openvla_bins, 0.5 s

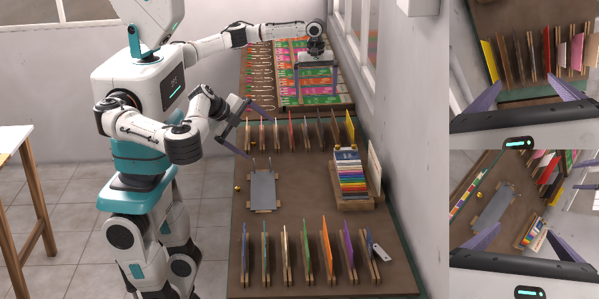R 103 -40 1819, 66 43 62, 56 -83 -3, 128. L 351 -215 2216, 7 89 46, -100 4 7, 128. Base. Camera 1039, -7 -89 -46

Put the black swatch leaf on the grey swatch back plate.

128 128 128 128 128 128 255 142 163 149 128 128 127 143 128 128 128
